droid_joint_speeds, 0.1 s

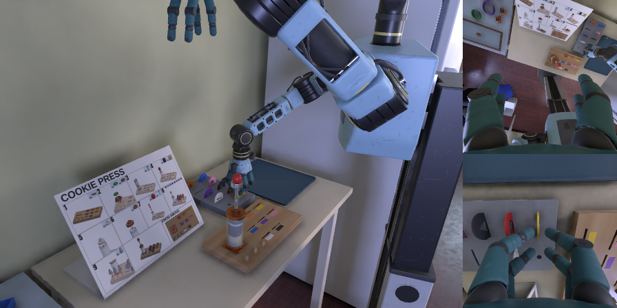R joints 53 40 -90 80 65 -62 -115, 455 -216 65, 0 0 -100, -95 32 0, 14, tips 19 -16 131, 19 15 131, -19 15 131, -19 -15 131. L joints 136 35 -100 76 -56 115 -44, 449 194 669, 0 0 -100, 0 -100 0, 112, tips 19 66 131, 19 -66 131, -19 -66 131, -19 66 131. Torso joints 887. Base. Camera 119 920 745, 28 -87 -41, -95 -32 2

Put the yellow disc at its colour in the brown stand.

[-0.03, -0.05, -0.01, -0.09, -0.01, 0.05, -0.03, 0.87, 0.000, 0.000, 0.000, 0.000, 0.000, 0.000, 0.000, 0.000, 0.000, 0.000, 0.000, 0.000, 0.00, 0.00, 0.00, 0.00, 0.00, 0.00, 0.00, 0.00, 0.000, 0.000, 0.000, 0.000, 0.000, 0.000, 0.000, 0.000, 0.000, 0.000, 0.000, 0.000, 0.000, 0.000, 0.000, 0.00]
